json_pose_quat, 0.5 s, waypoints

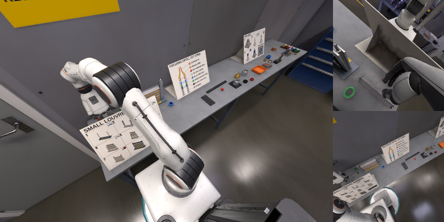R 615 173 149, 27 2 -96, -96 -11 -27, 16, tips 21 48 177, 34 85 178, 9 85 178, -14 57 94, -31 56 84. Base. Head -34 52. Camera 4 115 778, 51 -34 -79, -56 -83 0
{"arm": {"position": [0.615, 0.173, 0.149], "rotation": [0.099, -0.739, 0.660, -0.097], "gripper": 0.016, "thumb": [0.021, 0.048, 0.177], "index": [0.034, 0.085, 0.178], "middle": [0.009, 0.085, 0.178], "ring": [-0.014, 0.057, 0.094], "little": [-0.031, 0.056, 0.084]}, "base": [0.000, 0.000, 0.000], "head": [-0.592, 0.907]}

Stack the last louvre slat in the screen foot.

{"arm": {"position": [0.631, 0.183, 0.046], "rotation": [0.086, -0.703, 0.701, -0.087], "thumb": [0.021, 0.047, 0.177], "ring": [-0.014, 0.058, 0.094], "little": [-0.030, 0.056, 0.084]}}
